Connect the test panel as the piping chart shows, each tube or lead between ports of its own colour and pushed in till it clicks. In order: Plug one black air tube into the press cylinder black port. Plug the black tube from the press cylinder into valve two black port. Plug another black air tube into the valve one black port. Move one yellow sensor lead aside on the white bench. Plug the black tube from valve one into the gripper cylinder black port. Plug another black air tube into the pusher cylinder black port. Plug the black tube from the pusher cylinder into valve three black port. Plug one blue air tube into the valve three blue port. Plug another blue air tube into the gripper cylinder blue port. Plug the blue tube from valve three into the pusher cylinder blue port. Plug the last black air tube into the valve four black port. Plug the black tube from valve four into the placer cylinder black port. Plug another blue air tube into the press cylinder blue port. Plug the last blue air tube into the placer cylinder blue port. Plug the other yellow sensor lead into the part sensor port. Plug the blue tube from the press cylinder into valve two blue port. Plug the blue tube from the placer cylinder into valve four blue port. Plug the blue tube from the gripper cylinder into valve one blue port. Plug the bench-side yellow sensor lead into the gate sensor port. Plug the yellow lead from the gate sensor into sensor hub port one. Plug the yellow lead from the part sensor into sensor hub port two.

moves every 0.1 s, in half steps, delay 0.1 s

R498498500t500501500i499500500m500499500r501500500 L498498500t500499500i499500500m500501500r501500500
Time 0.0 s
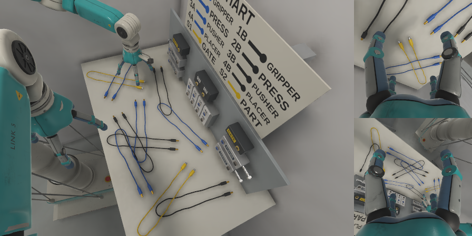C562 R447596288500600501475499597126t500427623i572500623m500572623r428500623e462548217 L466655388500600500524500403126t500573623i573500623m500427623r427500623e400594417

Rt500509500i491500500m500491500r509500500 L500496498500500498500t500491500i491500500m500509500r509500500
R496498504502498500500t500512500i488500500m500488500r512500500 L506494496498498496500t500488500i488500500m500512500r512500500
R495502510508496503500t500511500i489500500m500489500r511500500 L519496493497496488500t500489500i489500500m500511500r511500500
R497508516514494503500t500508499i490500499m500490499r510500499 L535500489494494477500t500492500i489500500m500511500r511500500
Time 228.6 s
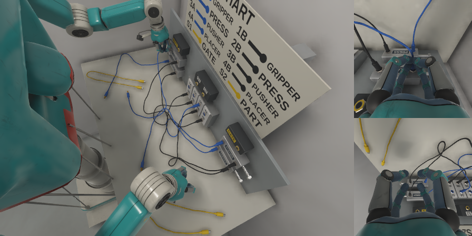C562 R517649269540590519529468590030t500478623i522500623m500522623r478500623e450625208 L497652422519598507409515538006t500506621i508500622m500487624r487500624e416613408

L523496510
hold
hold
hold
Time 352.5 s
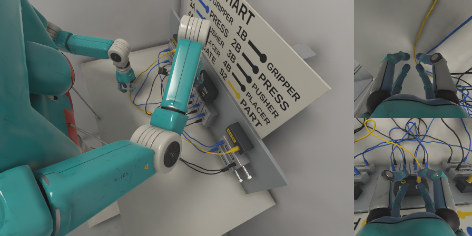C562 R519622351506599512536487592030t500478623i522500623m500522623r478500623e496596280 L457675379500600496562503579022t500518623i517500623m500482623r482500623e386624397

R500496498502500500500
R503494492506498502500
R512494477517498511500
R521494462529498518500
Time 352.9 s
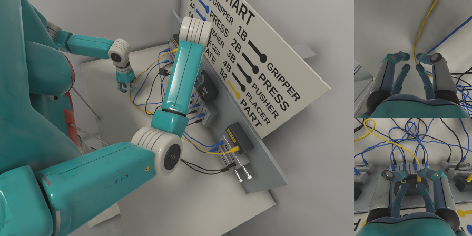C562 R520621350504599516536484592030t500478623i522500623m500522623r478500623e497597279 L457675379500600496562503579022t500518623i517500623m500482623r482500623e386624397

R522496446538498521500
R519496433545498520500
R514496421547498514500
R507498412546500508500
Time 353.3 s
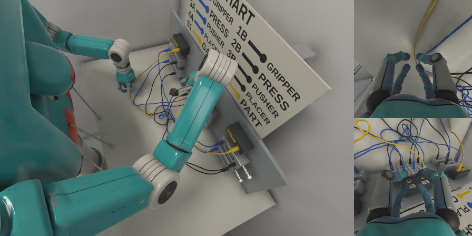C562 R524621338490589544539463584030t500478623i522500623m500522623r478500623e496607264 L457675379500600496562503579022t500518623i517500623m500482623r482500623e386624397

R501500406542502501500
R496502401539504495500e431556410
R490504399533506489500e421550414
R484508398527506482500e415540413
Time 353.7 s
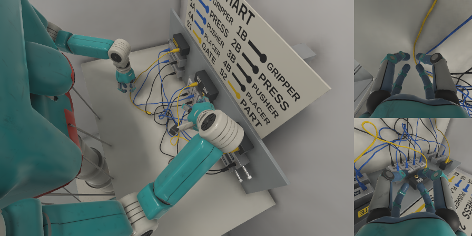C562 R525621318493572569540438568030t500478623i522500623m500522623r478500623e484620244 L457675379500600496562503579022t500518623i517500623m500482623r482500623e386624397

R482512396520508477500e411530413
R480514394512510477500e406520416
R478518396504512474500e404510422
R476520400496512474500e403502428
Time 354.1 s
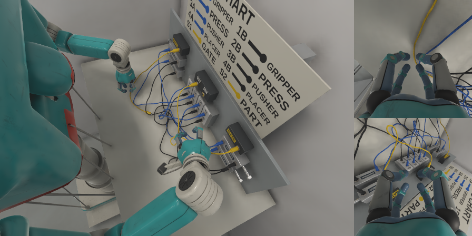C562 R521623295509562578532424557030t500478623i522500623m500522623r478500623e465627226 L457675379500600496562503579022t500518623i517500623m500482623r482500623e386624397

R475526404488512475500e409494437
R477530408480512476500e412488443
R481534414472512478500
R482536422465512481500
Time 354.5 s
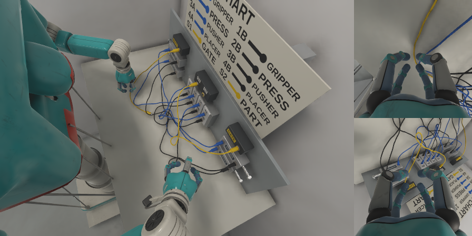C562 R517630274529567568523426563030t500478623i522500623m500522623r478500623e445626212 L457675379500600496562503579022t500518623i517500623m500482623r482500623e386624397

R485540431461512487500
R491544441457512491500
R496548454452512496500e490498499
R499548464454510500500e505506508
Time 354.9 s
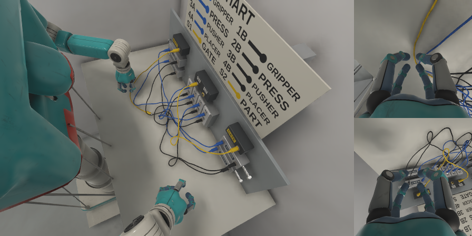C562 R515640260540581542524446581030t500478623i522500623m500522623r478500623e434622204 L457675379500600496562503579022t500518623i517500623m500482623r482500623e386624397

R502540478464508501500
R503530488474506502500
R502516494
R500506498496502502500
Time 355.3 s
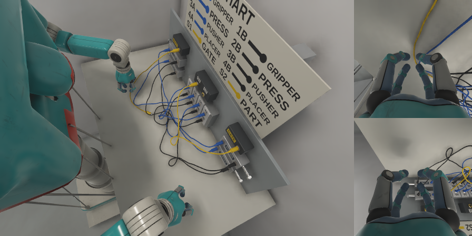C562 R515648255541589520529467590030t500478623i522500623m500522623r478500623e436623206 L457675379500600496562503579022t500518623i517500623m500482623r482500623e386624397

hold
hold
hold
R500498500 L500510500500502500500t500495500i495500500m500504500r505500500
L502524500500506500500
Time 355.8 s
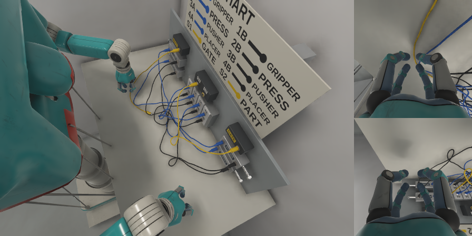C562 R515649255540590519530468590030t500478623i522500623m500522623r478500623e436624206 L457675379500600496562503579022t500518623i517500623m500482623r482500623e386624397

L502534502500506500500i496500500m500504500
L502536502500506498500t500496498i493500497m500506498r507500497
L502530500t500499500i499500500m500502500r501500500
L500524500
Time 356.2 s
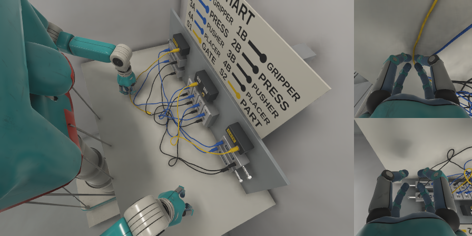C562 R515649255540590519530468590030t500478623i522500623m500522623r478500623e436624206 L457682380500600496565503576013t500513623i512500623m500487623r488500623e386624397

L500514500t500501501r498500501
L500506500
hold
hold
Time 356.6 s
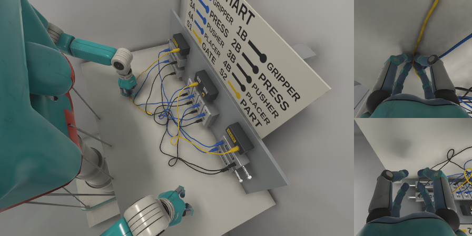C562 R515649255540590519529468590030t500478623i522500623m500522623r478500623e436624206 L457686380501600496565502576012t500512623i512500623m500487623r488500623e386624396

Lt500496500i496500500m500504500r504500500
Lt500495500i495500500r505500500
Lm500505500r505500500
L498500500t500495500i495500500m500505500r506500500
Lt500495500i494500500m500506500r506500500
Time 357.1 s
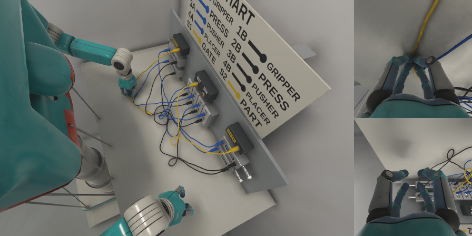C562 R515649255540590519529468590030t500478623i522500623m500522623r478500623e436624206 L457686380501600496565502576006t500509623i509500624m500490623r490500624e386624396

Lt500494499i493500500m500507499r508500501
L498502500t500492499i491500501m500509501r509500500
Lt500497498i490500499m500509500r509500499
Lt500494497i490500496m500510496r510500496
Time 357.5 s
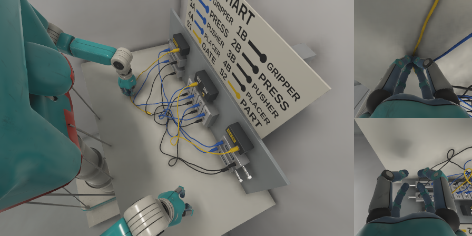C562 R515649255540590519529468590030t500478623i522500623m500522623r478500623e436624206 L457685380501600496565502576000t500506625i507500627m500493626r493500627e386624396

Lt500488493i482500491m500516491r519500491
Lt500484491i476500487m500523486r526500486
Lt500483491i475500486m500524486r526500486
Lt500484491i475500486
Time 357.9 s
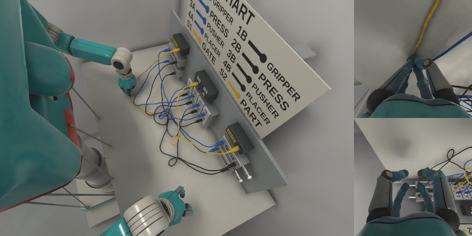C562 R515649255540590519529468590030t500478623i522500623m500522623r478500623e436624206 L457685380501600496565502576000t500506625i505500627m500494627r494500628e386624396

hold
Lt500484490r525500486
hold
hold
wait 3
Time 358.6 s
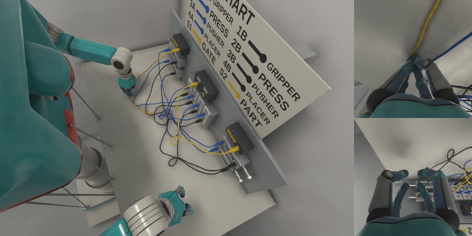C562 R515649255540590519529468590030t500478623i522500623m500522623r478500623e436624206 L457685380501600496565502576000t500506625i505500627m500494627r495500627e386624397

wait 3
L490504497
L482502495500498502500
L473502492500496502500m500525485
L467502491500494500500e467502485
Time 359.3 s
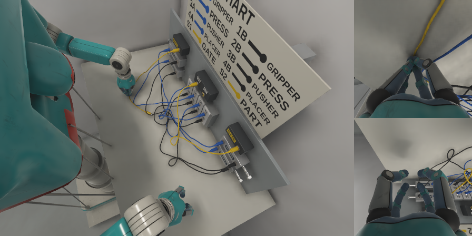C562 R515649255540590519530468590030t500478623i522500623m500522623r478500623e436624206 L456685379501600496565502576000t500506625i504500627m500493627r495500627e385624396

L461502489500492500500
L457502487500490502500
L453502486500490502500
L451502486500490500500
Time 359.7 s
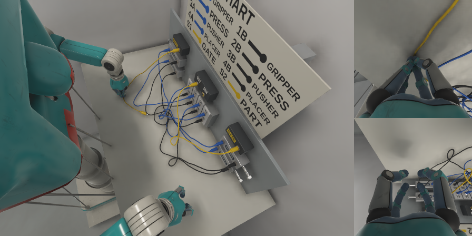C562 R515649255540590519529468590030t500478623i522500623m500522623r478500623e436623206 L448685377501600496560502580000t500506625i504500627m500493627r495500627e378624394

L447502484500490500500
L447502484502490502500
L447502486500490502500
L449502486500490502500e451492480
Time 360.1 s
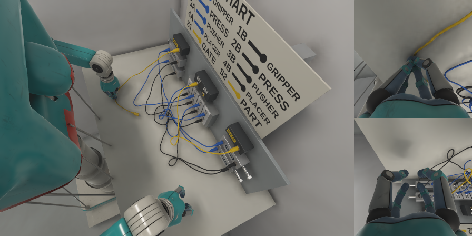C562 R515649255540590519529468590030t500478623i522500623m500522623r478500623e436623206 L438685374502600497554502584000t500506625i504500627m500493627r495500627e368623392

L451502486500490502500e454492478
L455502486500490500500
L459502489500492500500
L465502489500494502500
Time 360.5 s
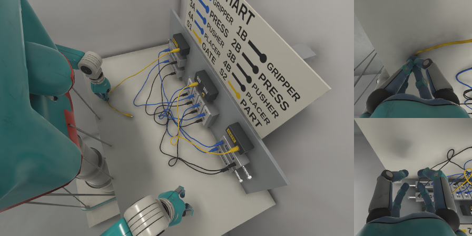C562 R515649255540590519530468590030t500478623i522500623m500522623r478500623e436623206 L429685371502600496547502588000t500506625i504500627m500493627r495500627e359621388

L471502492500494502500
L476502494
L484502497
hold
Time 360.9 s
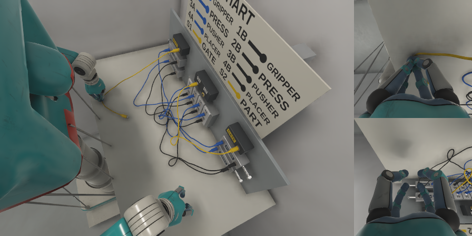C562 R515649255540590519529468590030t500478623i522500623m500522623r478500623e436623206 L424685370502600496544502590000t500506625i504500627m500493627r495500627e353619387

hold
hold
L498500500t500487492i479500488m500521487r522500488
L500498500t500498496i494500495m500507493r507500495
L500496498t500513500i512500497m500488498r489500497
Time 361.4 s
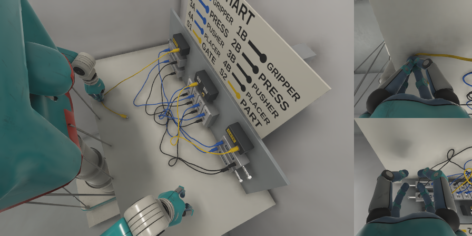C562 R515649255540590519529468590030t500478623i522500623m500522623r478500623e436623206 L424685370502600496545502590000t500506625i504500627m500493627r495500627e353619387

L502492498500496500500t500515499i516500497m500482498r484500496
L511482491498488500500t500515499i522500498m500486497r481500496
L523470484494478502500t500508499i513500498m500491498r487500498
L542456471490462503500t500503500i506500499r493500500e532524454
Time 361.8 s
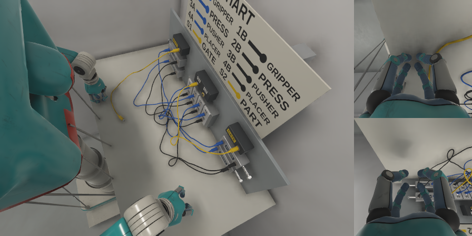C562 R515649255540590519529468590030t500478623i522500623m500522623r478500623e436624206 L425683369502600496541503591026t500520624i517500624m500481624r484500623e354620386

L557448458486448503500e545532433
R500500500 L568460451482438505500e556532422
L570476449482434505500e561528416
L568488449482436505500e559518418
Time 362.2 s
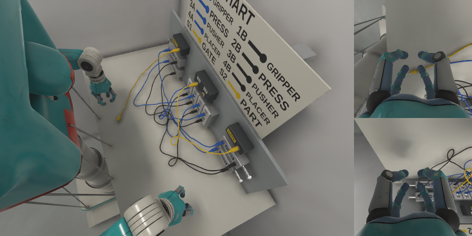C562 R515649255540590519529468590030t500478623i522500623m500522623r478500623e436623206 L436675361502599486506514599032t500523623i522500623m500478623r477500623e363626373

L562494455484442503500e550510426
L547498466488454503500
L530500478492470501500
L515498487496484500500
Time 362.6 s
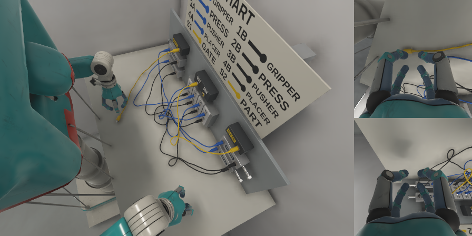C562 R515649255540590519530468590030t500478623i522500623m500522623r478500623e436623206 L449673351507597476464525590032t500523623i522500623m500477623r477500623e373628357

L504498496
L500498500
hold
hold
Le499504540
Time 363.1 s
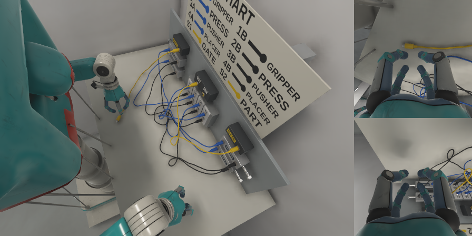C562 R515649255540590519529468590030t500478623i522500623m500522623r478500623e436623206 L451673349509596475458527587032t500523623i522500623m500477623r477500623e375628355

Le498506580
L500498502e502502596
Le508496597
Le515492595
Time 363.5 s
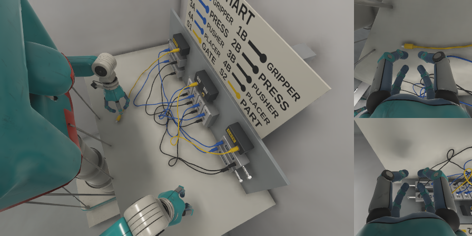C562 R515649255540590519529468590030t500478623i522500623m500522623r478500623e436623206 L451673349509596475458526587032t500523623i522500623m500477623r477500623e375629368

L500498500e521486592
Le527482590
Le533476587
Le532476575
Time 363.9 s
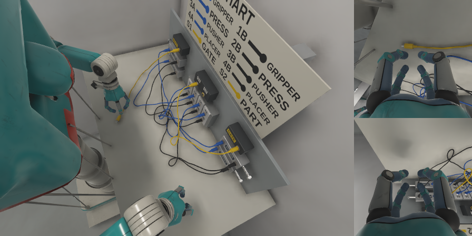C562 R515649255540590519529468590030t500478623i522500623m500522623r478500623e436623206 L451673349509596475458526587032t500523623i522500623m500477623r477500623e379626388

L500498502500500500500
hold
hold
L498490498
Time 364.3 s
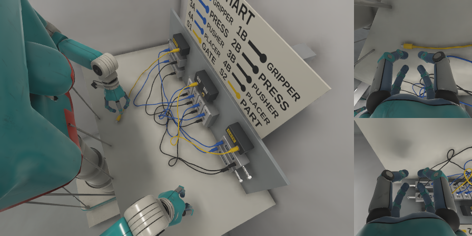C562 R515649255540590519529468590030t500478623i522500623m500522623r478500623e436623206 L451673349509596475458526587032t500523623i522500623m500477623r477500623e383623398

L500482498500504500500
L502474498504516500500
L502470496508532499500
L502472494510544499500
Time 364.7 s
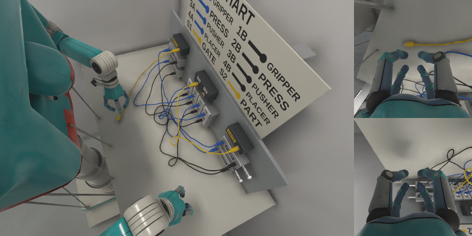C562 R515649255540590519529468590030t500478623i522500623m500522623r478500623e436623206 L451669349507597476466525591032t500523623i522500623m500477623r477500623e385623399

L501478492510552499500
L501486492510556497500
L499490492508558497500
L496494494508558497500
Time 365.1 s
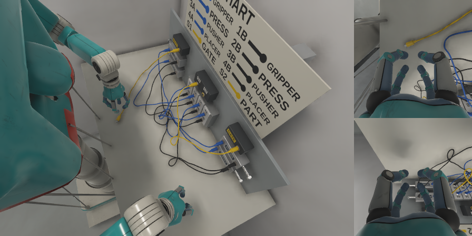C562 R515649255540590519529468590030t500478623i522500623m500522623r478500623e436623206 L451666347501598482504518598032t500523623i522500623m500477623r477500623e395620404

L496498494508556497500
L496500494506556496500
L494500494506556496500
L494504494506558496500
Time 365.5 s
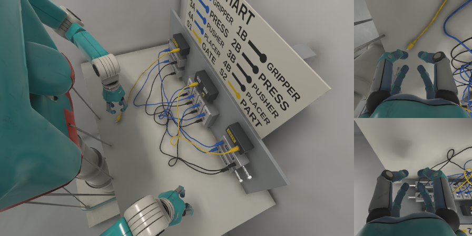C562 R515649255540590519529468590030t500478623i522500623m500522623r478500623e436623206 L451666346498599488545512589032t500523623i522500623m500477623r477500623e404617408

L494506494504558496500
L492510493504556496500
L492514495504552496500
L494516496502542496500
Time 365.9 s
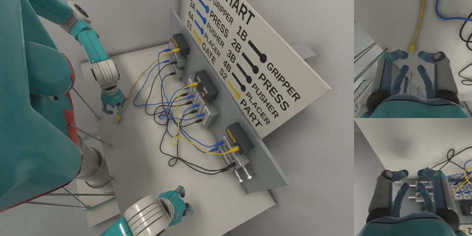C562 R515649255540590519529468590030t500478623i522500623m500522623r478500623e436623206 L449668345497600493578507562032t500523623i522500623m500477623r477500623e411613410

L496518498502532498500e508498499
L498514498502518498500
L496508498500506500500
L498504500
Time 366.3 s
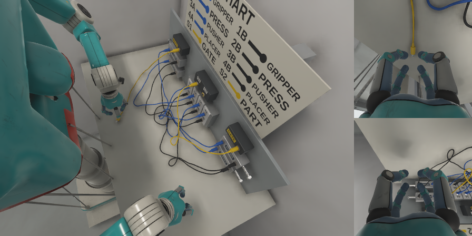C562 R515649255540590519529468590030t500478623i522500623m500522623r478500623e436623206 L449672344497600496589504546032t500523623i522500623m500477623r477500623e414612410

L500500500500500500500
L500498500
hold
hold
L500510504494500502500
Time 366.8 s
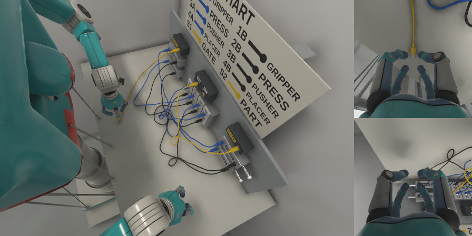C562 R515649255540590519529468590030t500478623i522500623m500522623r478500623e436623206 L448672344497600495589505545032t500523623i522500623m500477623r477500623e414612410

L503526510488500501500
L503538514486500503500
L503544512486500503500
L501542508488500501500
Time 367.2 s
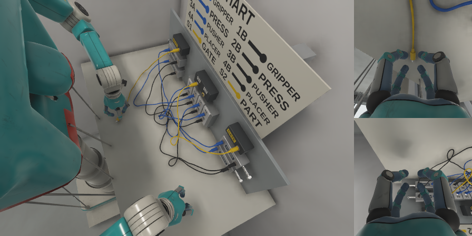C562 R515649255540590519529468590030t500478623i522500623m500522623r478500623e436623206 L449679346495599487589510545032t500523623i522500623m500477623r477500623e411612412

L502534504492500499500
L500522502
L500510500
hold
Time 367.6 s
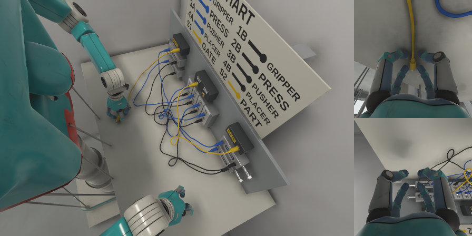C562 R515649255540590519529468590030t500478623i522500623m500522623r478500623e436623206 L450685347495598482589512544032t500523623i522500623m500477623r477500623e409612412

L498502500
hold
L498502500500500502500
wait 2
L498500498t500497500i497500500m500504500r505500500
Lt500496500i496500500
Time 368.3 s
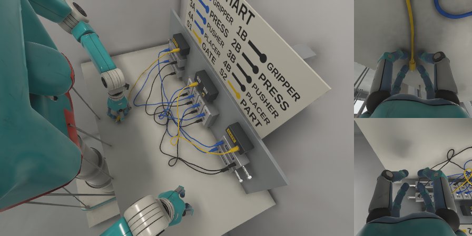C562 R515649255540590519529468590030t500478623i522500623m500522623r478500623e436623206 L450685347495598482589512544031t500522623i522500623m500478623r477500623e409612412

Lt500495500i496500500m500505500r506500500
L498498500t500496500i496500500m500505500r506500500
Lt500496500i496500500m500505500r506500499
L498498500t500496500i496500500m500505500r506500499
